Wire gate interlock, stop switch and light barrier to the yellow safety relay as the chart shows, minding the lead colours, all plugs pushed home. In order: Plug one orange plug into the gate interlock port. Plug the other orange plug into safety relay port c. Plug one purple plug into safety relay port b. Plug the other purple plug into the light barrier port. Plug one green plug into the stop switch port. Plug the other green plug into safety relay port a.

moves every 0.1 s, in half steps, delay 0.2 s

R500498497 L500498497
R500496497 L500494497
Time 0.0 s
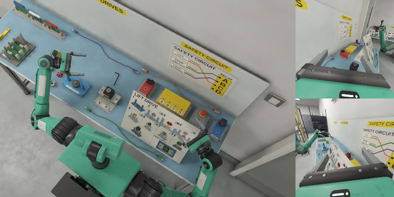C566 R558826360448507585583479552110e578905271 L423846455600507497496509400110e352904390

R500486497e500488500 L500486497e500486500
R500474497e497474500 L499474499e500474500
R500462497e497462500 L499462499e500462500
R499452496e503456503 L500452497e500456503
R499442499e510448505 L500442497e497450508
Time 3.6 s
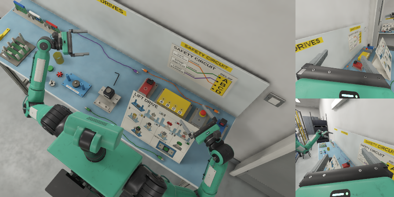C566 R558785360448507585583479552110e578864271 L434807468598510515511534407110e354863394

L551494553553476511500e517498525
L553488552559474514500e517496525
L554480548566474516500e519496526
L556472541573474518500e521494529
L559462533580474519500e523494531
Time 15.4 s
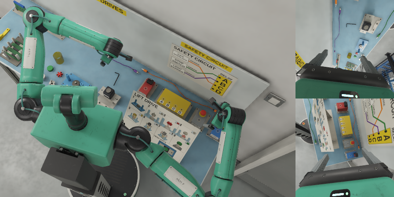C566 R587811366484592535555479581110e573792263 L460810448480590539448524418110e383755459

hold
hold
hold
hold
R497502503500500500460 L499502501500500500460
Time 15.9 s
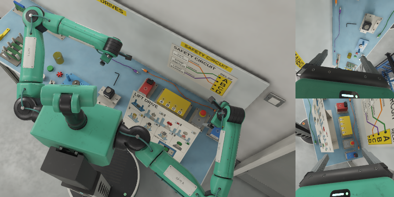C566 R587811367484592535555479581110e573792263 L459810450480590539448524418110e382755459

R498518515499500496460 L510520508499504496460e504490496
R501538528495502491460 L525542515498506491460e509496498
R504562543492502485500 L543564523498508489460e521524508
R507580556490502483500 L554580529498508489464
R508590560488504481460 L556590532498508491500
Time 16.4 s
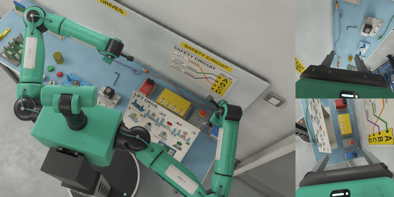C566 R587817371488594533555479581102e575791265 L463816452485591538446525419056e383754459

R507592558490504483461 L555592531499506493500
R506592554491504481500 L554592527499504493500
R506590554491504481500 L551590524e548574508
R506590554490504483500 L553590525e552576504
R507590556490504483500 L554592527
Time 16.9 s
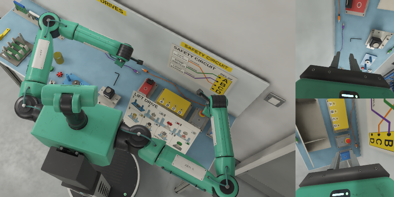C566 R590841387504597523554479581031e584787279 L479841460492593537444527422031e393768462

R509592557488504481500 L552592528
R509590557488504481500 L551590527501498501500
R507586558487504480500 L552588528501496504500
R507586558485506478500 L554588529503494506500
R510588559483506478500e514538625 L552590531504494507500
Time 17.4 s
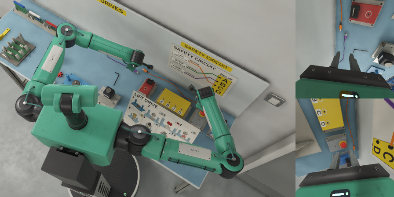C566 R593866402520597511553480582031e594791303 L493865467491592537444526421031e408786461

R512586554483504478500 L549586531504494507500
R510576547484504477500 L538580527504494507500
R507566531485504481500 L527568521503494506500
R503550519489502485500 L518552514503498503500
R502536509493502490500 L507536507503500500500
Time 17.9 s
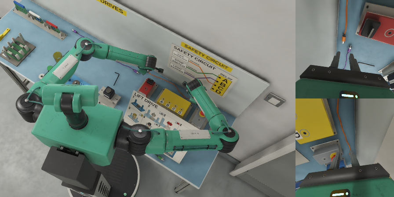C566 R597889417539592495553482583031e597802333 L506889476481591538447524418031e427803452

R500520503 L501520501
hold
hold
hold
hold
L497498500
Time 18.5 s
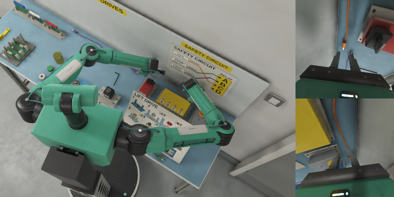C566 R598896419544589490553483583031e596807343 L508896477481590539447524418031e433809448

L496496501
hold
hold
hold
L504522507505498493500
L511546515509496486500
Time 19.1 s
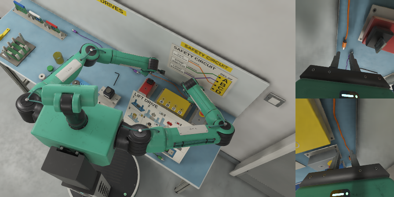C566 R598896419544589490553483583031e596807343 L508895478481590539447524418031e433809448

L509548513506496489500
L505534509
L501522504
L499514501500500500493
L496508496491500505500
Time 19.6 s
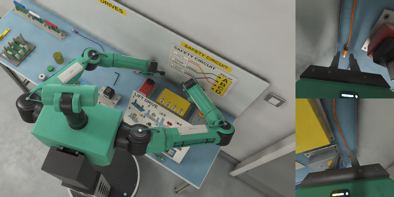C566 R598896419544589490553483583031e596807343 L510905481485590542451530418031e434815445

L491504490483500510500
L489502485478500512500
L489504485478500512500
L491502487481500512500
L492500488485500508500
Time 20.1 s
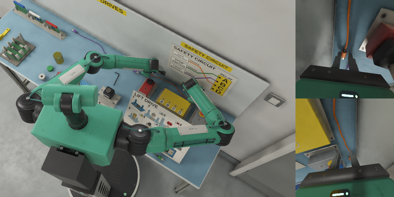C566 R598896419544589490553483583031e596807343 L509907479479593531450517415024e437818442

L493498493
L494498497499500501500
R497496500 L496498498
L497498497500500500477
hold
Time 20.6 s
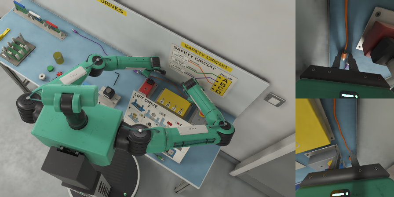C566 R598895419544589490553483583031e596807343 L508908478474594523449507414024e440820439

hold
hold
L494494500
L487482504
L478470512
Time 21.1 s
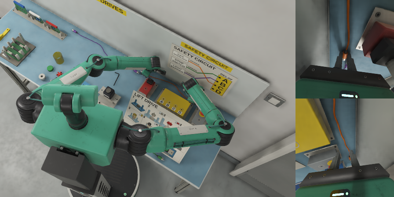C566 R598895419544589490553483583031e596807343 L508908478474594523449507414015e440820439

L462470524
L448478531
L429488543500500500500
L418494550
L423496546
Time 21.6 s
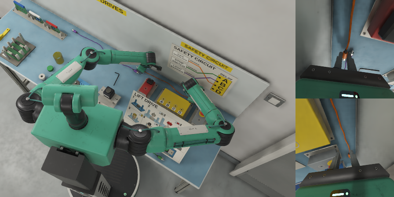C566 R598895419544589490553483583031e596807343 L500903483474594523449507414016e432816446

L437496535
L456498523
L471498516
L484498506
hold
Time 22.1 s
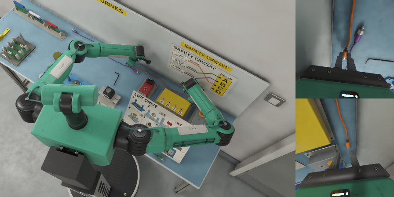C566 R598895419544589490553483583031e596807343 L484903494474594523449507414014e417813456

hold
hold
R505516512513504491500
R512536522523508484500
R510540520518506487500
R506532513
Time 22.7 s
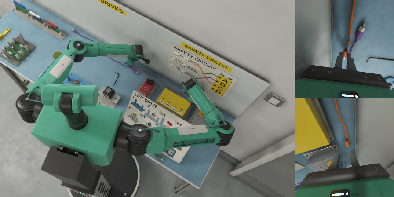C566 R598897420546589493554479581031e595807343 L483902494474594523449507414014e415813456

R503522506
R500512500500500500492
R496506496493500507500
R491504490484498512500
R489502488480498513500
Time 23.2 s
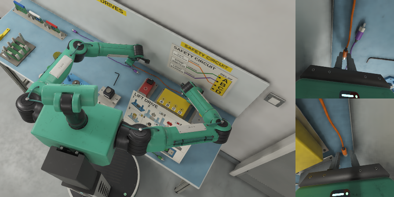C566 R601905423551586498555470578024e594812346 L483903494474594523449507414014e415813456

R489502488478500515500
R491502490482502513500
R492500491487500509500
hold
R497498497499500501500
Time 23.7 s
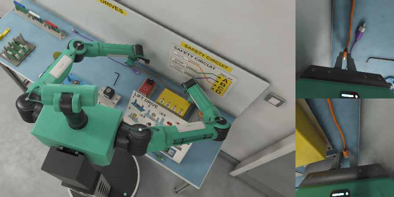C566 R599907421540590484557490582023e593812350 L483903494474594523449507414014e415813456

hold
R497498500500500500477
hold
hold
R497496497
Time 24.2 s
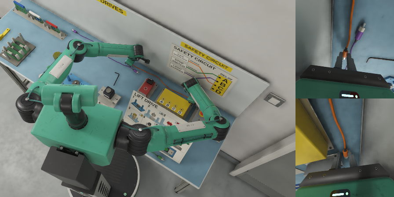C566 R598907420538590481557493582018e593812350 L483903494474594523449507414014e415813456

R497488497 L497488497
R496474496 L496474496
R493456493503500503500 L495456491499500496500
R488444489508500509500 L495442486495500488500
R485436489515500516500 L497432481490500480500
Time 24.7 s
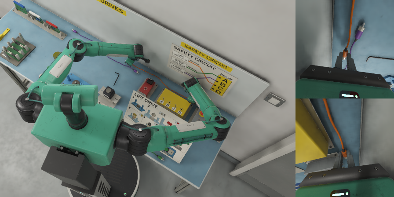C566 R598905420538590481557493582015e594811349 L483900494474594523449507414014e415811457

R481434491522498524500 L500430479486500472500
R478436490526498528500 L505432476483500467500
R476442492525498531500 L510436472482500465500
R475452493525496531500 L511446471482500465500
R472460496525496531500 L514456468482500465500
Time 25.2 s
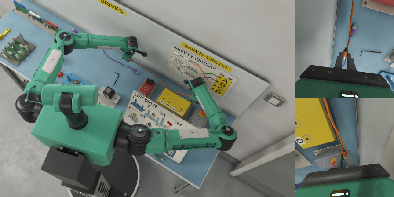C566 R594889418523597496557490581015e597803334 L483884490493599514450509414014e399803463

R470466497524496529500 L519470464482498465500
R469474496523496531500 L522480459481498464500
R468482497524494532500 L525492456481498464500
R465488497524494532500 L528500453481498464500
R462490497521494532500 L531506448480498466500
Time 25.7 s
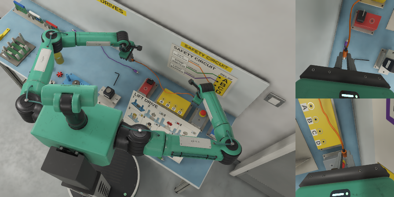C566 R587880417495598518557488581015e597798318 L488874481525597498454510412014e384805465

R459494494520494534500 L534510442480500466500
R455494495518494535500 L537510439481498464500
R452494492518494535500 L537510434481498464500
R445492490517494536500 L540506428479498465500
R441492489515496535500 L540504428480500466500
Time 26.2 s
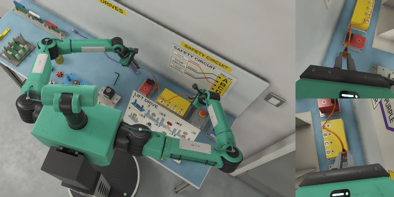C566 R577878416465587535556490582015e596795310 L497876467553583482459507409014e376819462

R442496493512496535500 L539506432482500468500
R448502496511496533500 L537508442482500471500
R456508499509496527500 L532512458483500475500
R464514503509498522500 L526516469487498480500
R473516506508500517500 L519516480491498484500
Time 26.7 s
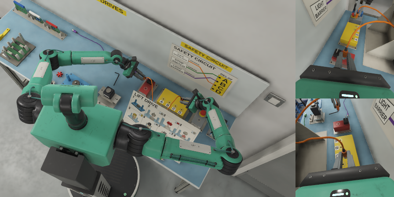C566 R563877415439567543555496583015e596796309 L508878449575559470461503408014e375837455

R480514505504500513500 L516514485495500488500
R486510502501500507500 L510510491497500494500
hold
R496500498
hold
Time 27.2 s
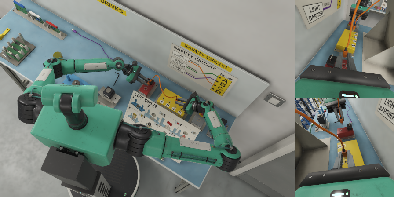C566 R557881416430555546555500584015e596800313 L514882444581547466461500408014e378847448

L496498498
hold
hold
R497502497503498503500 L494504500497506494500
R497510494505498509500e502506514 L490514498492516485500
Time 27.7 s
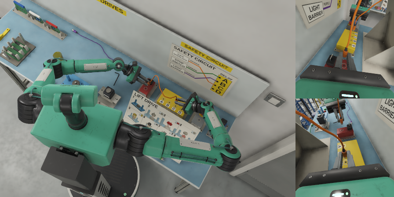C566 R557882416430555546555500584015e596800313 L514882444581547466462500408014e378847448

R499516493508500512500 L486520499488522481500
R502516493508500512500 L485520498487522480500
R499518490508498512500 L485520498488522478500
R500518492508500512500 L485520498488522478500
R499512493505500509500 L487514498491516484500
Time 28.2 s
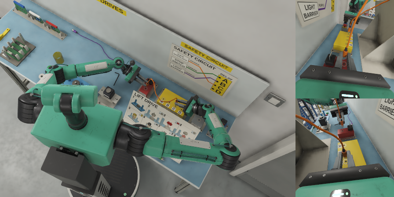C566 R557885415426547548554500584015e596802315 L512886444581534452449499414014e380856441

hold
hold
hold
hold
hold
